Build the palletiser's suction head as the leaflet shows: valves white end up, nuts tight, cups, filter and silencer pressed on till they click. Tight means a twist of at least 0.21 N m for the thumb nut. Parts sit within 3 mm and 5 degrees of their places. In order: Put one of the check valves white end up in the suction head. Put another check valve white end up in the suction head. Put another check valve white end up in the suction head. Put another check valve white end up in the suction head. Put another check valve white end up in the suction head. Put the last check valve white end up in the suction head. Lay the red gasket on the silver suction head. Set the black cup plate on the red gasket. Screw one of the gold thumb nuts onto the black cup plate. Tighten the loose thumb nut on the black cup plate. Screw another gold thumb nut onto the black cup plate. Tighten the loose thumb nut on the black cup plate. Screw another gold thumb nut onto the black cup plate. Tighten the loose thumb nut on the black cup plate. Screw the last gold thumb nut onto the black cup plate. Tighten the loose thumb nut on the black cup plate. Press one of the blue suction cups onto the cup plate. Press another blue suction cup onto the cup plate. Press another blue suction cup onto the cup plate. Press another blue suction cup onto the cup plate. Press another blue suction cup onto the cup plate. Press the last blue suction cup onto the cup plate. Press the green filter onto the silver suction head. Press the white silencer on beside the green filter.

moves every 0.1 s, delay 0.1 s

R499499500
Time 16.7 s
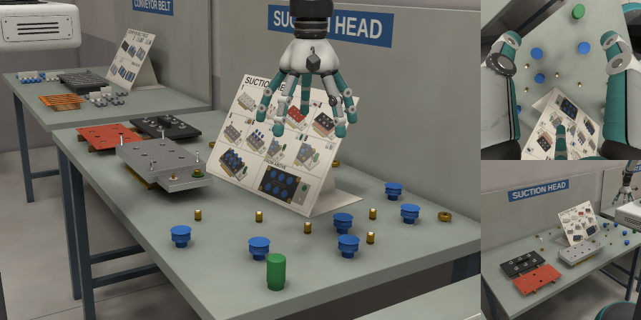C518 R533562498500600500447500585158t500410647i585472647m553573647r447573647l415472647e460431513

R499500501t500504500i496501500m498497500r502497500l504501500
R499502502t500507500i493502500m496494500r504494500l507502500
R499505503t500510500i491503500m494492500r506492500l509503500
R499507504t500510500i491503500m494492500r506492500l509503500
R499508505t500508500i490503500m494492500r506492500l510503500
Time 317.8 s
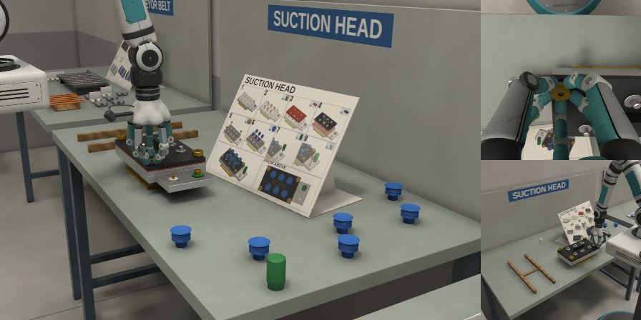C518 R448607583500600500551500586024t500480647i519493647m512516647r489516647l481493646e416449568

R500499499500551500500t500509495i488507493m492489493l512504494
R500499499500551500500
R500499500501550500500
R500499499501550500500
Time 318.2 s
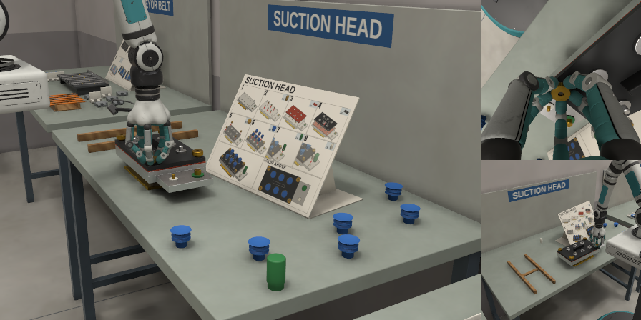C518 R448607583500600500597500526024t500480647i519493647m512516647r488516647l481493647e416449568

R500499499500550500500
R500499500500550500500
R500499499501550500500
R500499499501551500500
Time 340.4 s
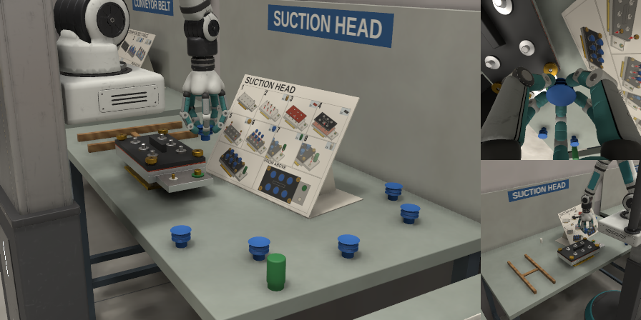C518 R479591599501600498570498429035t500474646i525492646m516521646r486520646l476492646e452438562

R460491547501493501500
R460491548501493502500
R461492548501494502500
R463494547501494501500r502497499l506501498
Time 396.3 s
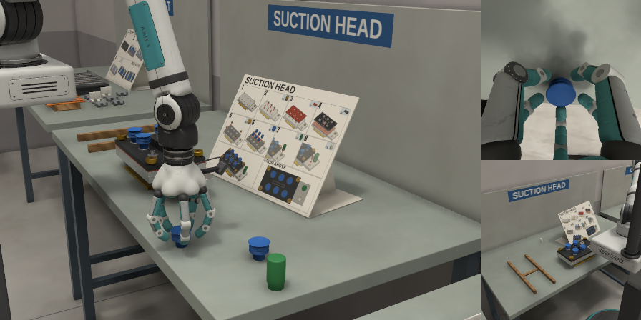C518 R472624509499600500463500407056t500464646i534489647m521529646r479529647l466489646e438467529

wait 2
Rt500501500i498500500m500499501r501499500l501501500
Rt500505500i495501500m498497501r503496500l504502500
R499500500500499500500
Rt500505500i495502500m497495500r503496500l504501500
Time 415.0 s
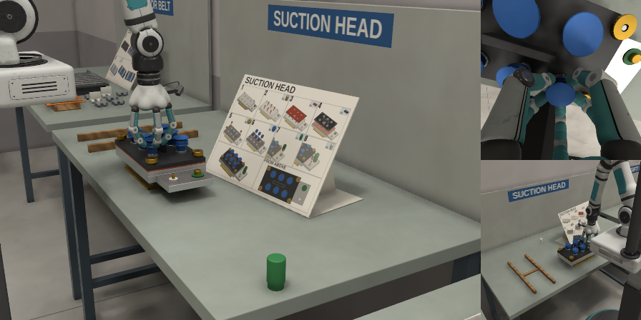C518 R446601597500600501481501402036t500473647i525491647m515520646r485520647l474491646e416442583

hold
hold
R499500499t500511495i489503495m493490495r508489494l510504496
R499502499t500516493i482505491m488484491r512483490l517506492
R500503499t500519491i479507488m486481488r514480487l520507490
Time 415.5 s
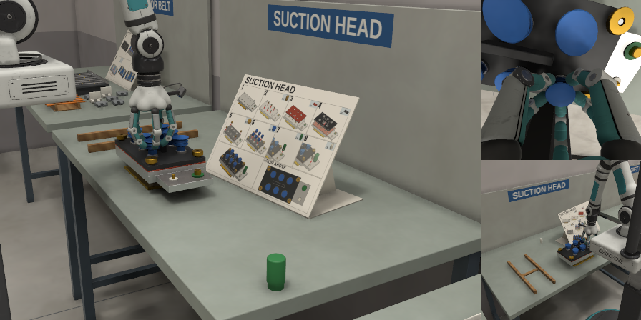C518 R446601597500600501476501403036t500473647i525491647m516520646r485520647l475491646e416442583

R500504499500501500500l520506490
R500505499i480506489
R500507499r514479487
R500508499
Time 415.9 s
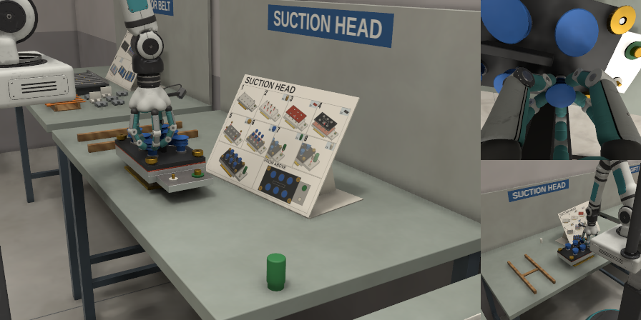C518 R446602597500600501475501403034t500474646i524491646m515520646r485520646l475492646e417443583

R499509499t500517492i480507489m486482488r514480487l520507489
hold
R499509499
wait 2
R500504499
R500500499
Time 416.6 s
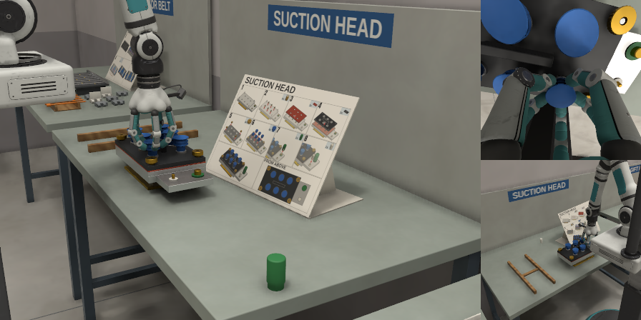C518 R447602597500600501475501403034t500475646i524492646m515520646r486520646l476492645e418443584

R499498499
R499497499
R500497499
hold
hold
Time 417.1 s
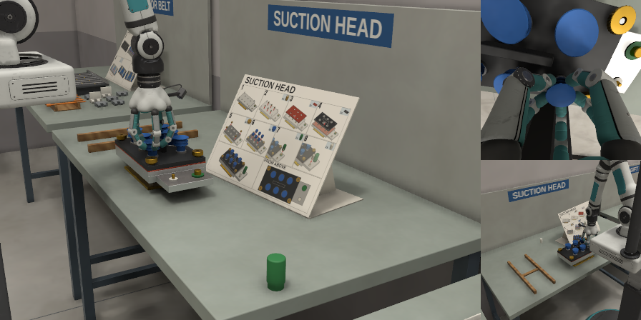C518 R447602597500600501475501403035t500475646i524492646m515520646r485521647l475492646e417443583

R500496499t500509496i489504495m492490494r508489494l511503495
Rt500499500i499500500m500499500r500499500l501500500
R499496499i501500500m501500500r500501500l499500500
Rm500500499
Rt500500499i500500499m500500499r500500499l500500499
Rt500499499i500500499m500501499r499500499l499500499
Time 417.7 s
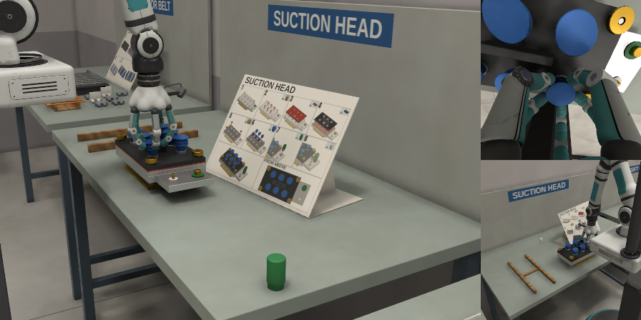C518 R446601597500600501475501403039t500472647i526491647m517521647r485523647l473492646e416442583

Rt500496499i504499499m502504499r497503499l496499499
Rt500493500i507498500m504506500r495506499l494498500
Rt500495501m503505501r496505500l495498501
R500498499t500500501i501500501m500501501r499501500l500500501
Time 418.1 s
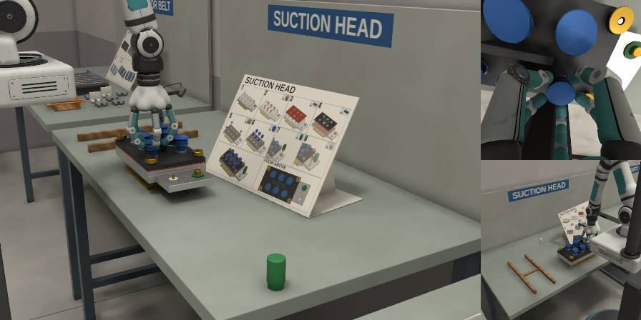C518 R446601597500600501475501403049t500467646i531490646m519526646r481526646l469490646e416442583

R500488499t500504499i494502499m496496499r504494499l504501499
R500478497t500501500i500501500m499499500r500499500l500500501
R504475490t500501500i499501500m499498500r500499500l501500500
R511478480t500500501i501500501m501501501r499501501l500500501
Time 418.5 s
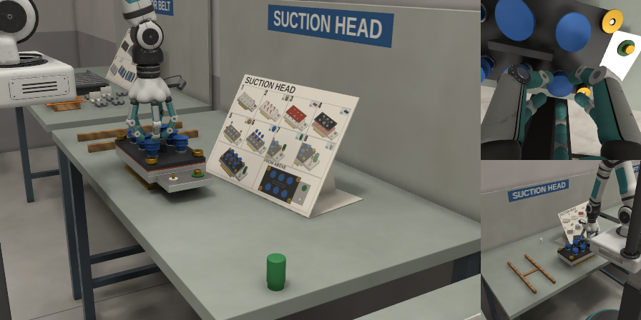C518 R447595597500600501475501403046t500469646i530491646m518525646r482525646l470490646e411439581

R520489465
R527499453
R530506447
R530509445
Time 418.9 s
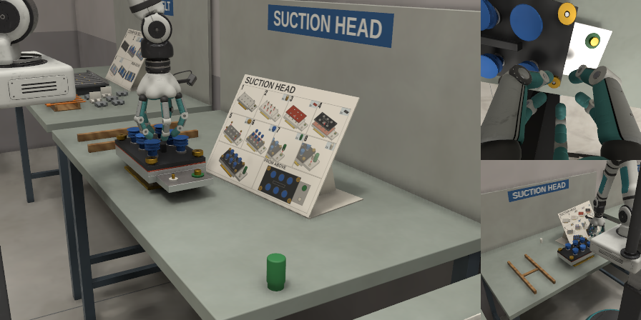C518 R456591580500600502475501403047t500469647i530491647m518525647r481525647l470490647e409438572

R530510445
R531509445
R531508444
R531507444
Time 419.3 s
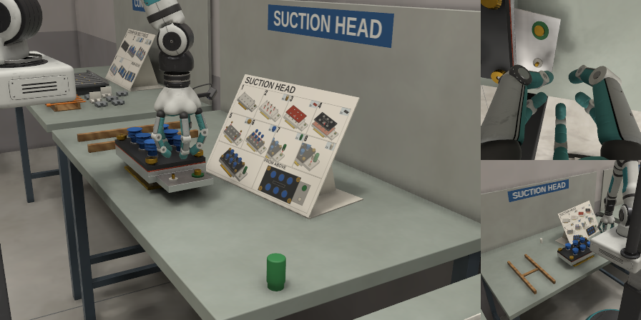C518 R470595556499600502475502403047t500469647i530491647m519525647r481525647l470490647e420442562

R531506445
R531507445
R531508445
R531508446
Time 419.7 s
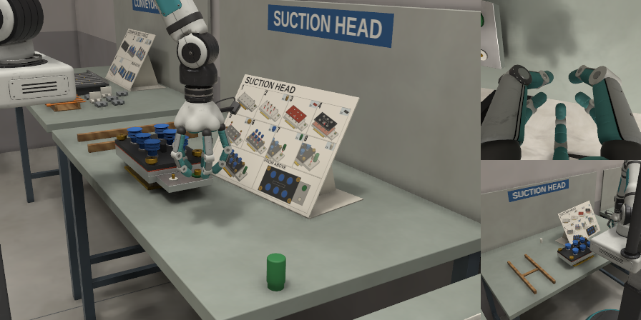C518 R483598531499600502475501403047t500469647i530491647m519525647r481525647l470490647e429450549

R531508446
R530508446
R530508446
R530507446
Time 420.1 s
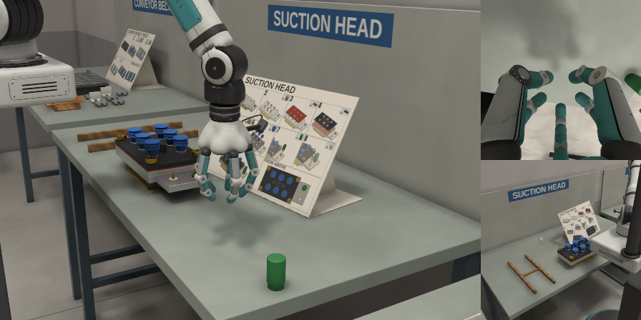C518 R497602507499600502475501403047t500469647i530491647m519525647r481525647l470490647e436461537

R530507446
R530507447
R529507449
R526506453
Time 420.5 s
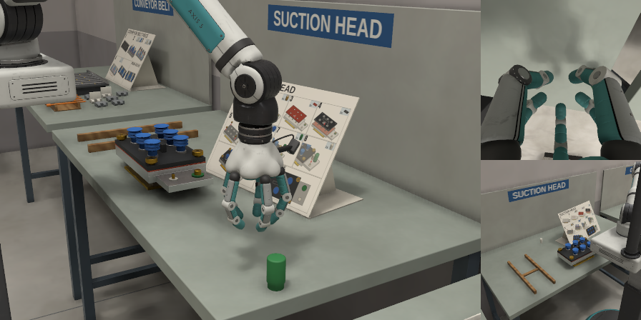C518 R510606482499600502475501403047t500469647i530491647m519525647r481525647l470490647e443477525

R520504464498500499500
R513502476
R506500489
R501499497
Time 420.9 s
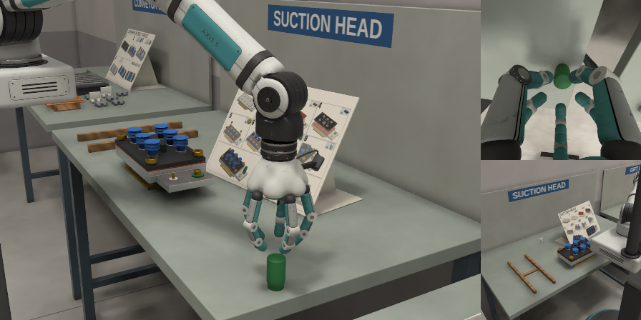C518 R518608468499600500475500403047t500469647i530491647m519525647r481525647l470490647e446492518

hold
hold
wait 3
R498498502
hold
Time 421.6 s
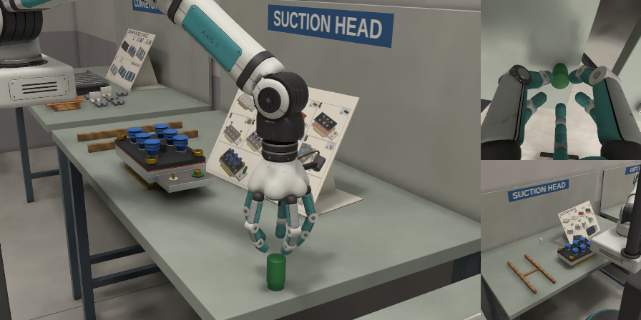C518 R518608468500600500475500403047t500469647i530491647m519525647r481525647l470490647e446493517

R499499501
hold
hold
R499505500
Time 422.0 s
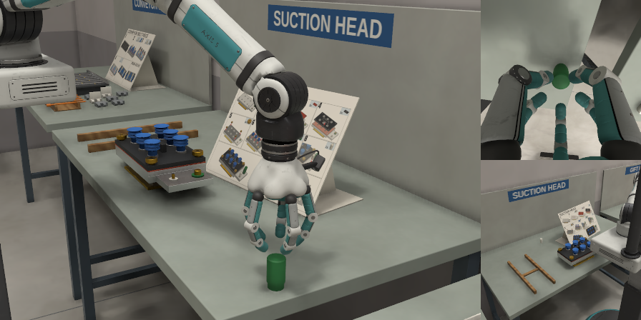C518 R518608468500600500475500403047t500469647i530491647m519525647r481525647l470490647e446493517

R499513500
R499519501
R499520501
R499517500
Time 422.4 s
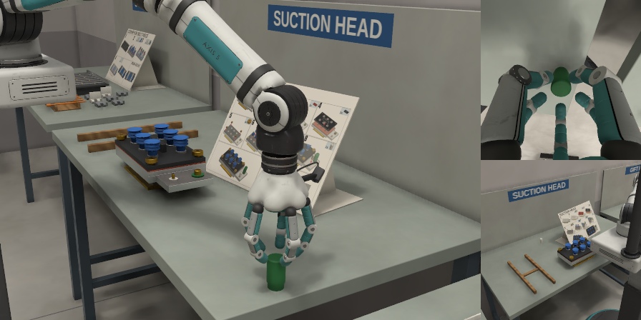C518 R518615468499600500475500403047t500469647i530491647m519525647r481525647l470490647e447496517

R499512500
R499505501
R499501501
hold
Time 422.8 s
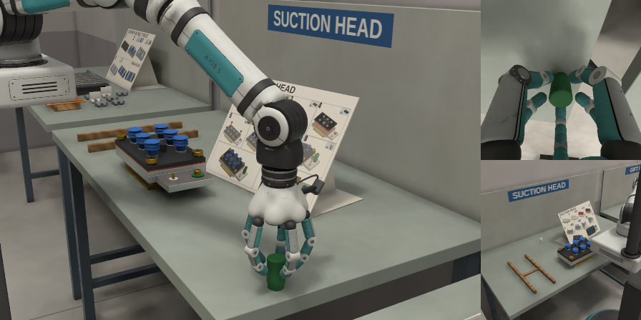C518 R518619468500600500475500403047t500469647i530491647m519525647r481525647l470490647e448501516

hold
R499499500500499500500t500504500i496501500m497496500r502497500l504501500
Rt500506500i495501500m496495500r503496500l505502500
R499498500500499500500t500506500i494502500r503496500l505502500
Rt500506500i494502500m496495500r503496500l506502500
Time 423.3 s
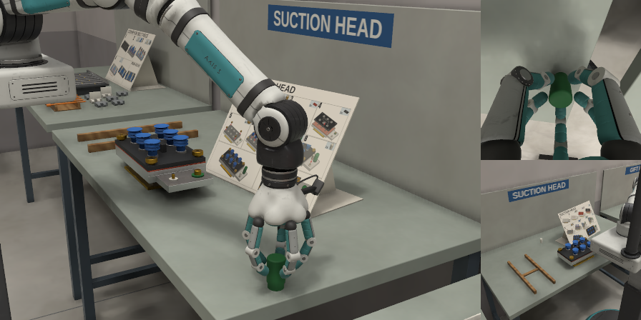C518 R518619468499600500476500403041t500472647i527491647m517523647r483523647l473491647e448501516

R498499501500499499500t500506500i494502500m496495500r503496500l506502500
R498499501t500506500i494502500m496495500r503496500l506502500
R499497500500499500500t500501499i494502499m499499499r501499499l501500499
R499495500t500505497i495502497m496494496r504495497l506502496
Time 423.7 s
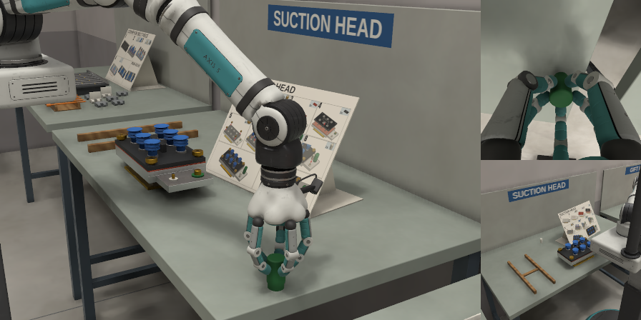C518 R518619468500600500477500403031t500478648i521493648m514519648r485520648l478493648e448500516

R499487502500501500500t500510495i489504494m492488493r508489494l513504493
R497478505500503500500t500514493i483505490m488483489r512484490l520506490
R492470517t500514493i482506490m488482489r512484490l520506490
R486467532
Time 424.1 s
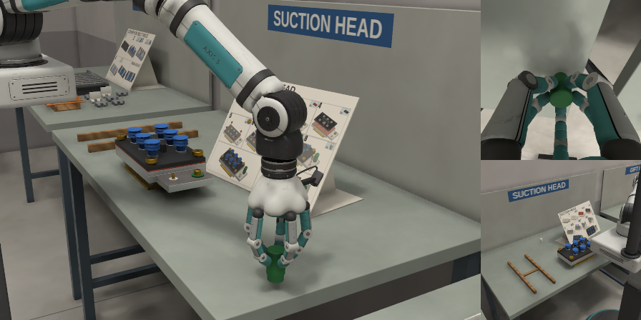C518 R518614469500600500476500403029t500479647i520494647m513518647r486519647l479493647e447496517

R482470544
R479477552
R478483555
R477486556
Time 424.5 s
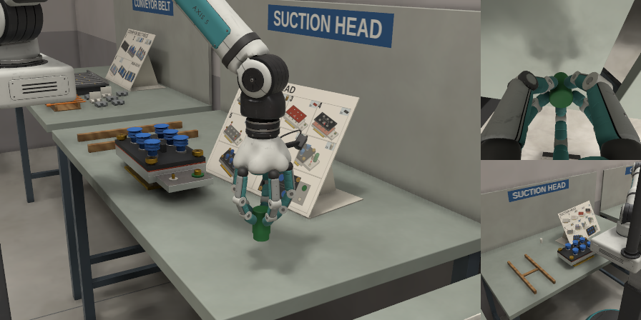C518 R511602487500600500475500403028t500479647i520494647m513518647r486519646l479493647e442475527

R477489556
R477491556
R476493557
R476493557
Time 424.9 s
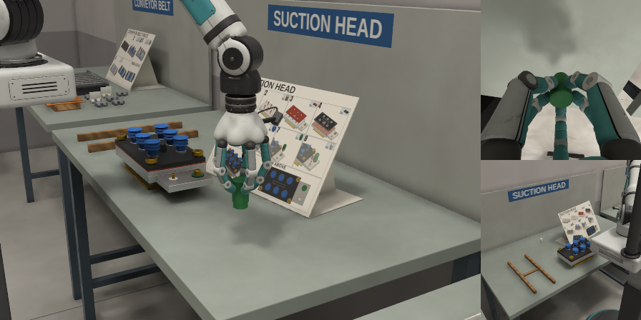C518 R501597515500600499475500403028t500479647i520494647m513518647r486519646l479493647e436458543

R477493556
R477492556
R477492556
R477491556
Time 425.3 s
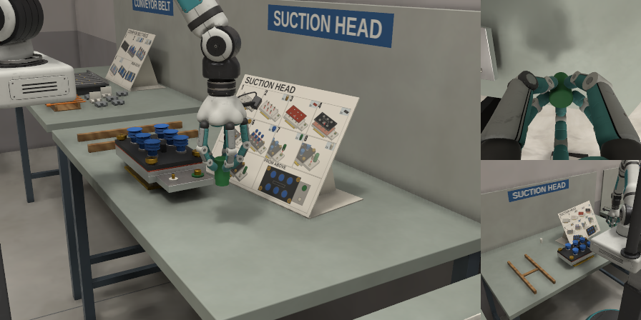C518 R492594538500600499475499403028t500479647i520494647m513518647r486519646l479493647e431451552

R477490556
R477489555
R478491553
R481495548
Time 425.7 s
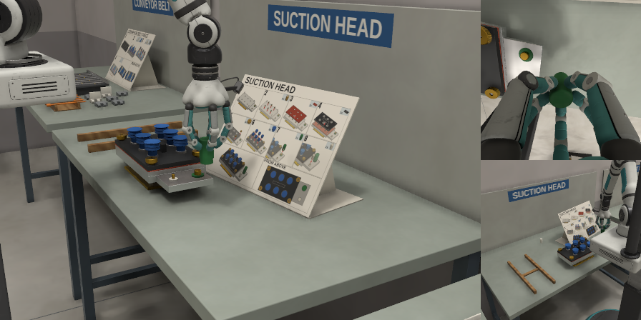C518 R483590563500600499475499403028t500479647i520494647m513518647r486519646l479493647e424445564

R486502535
R491508520
R496507508
Ri482505489m487484489r510484490l518506490
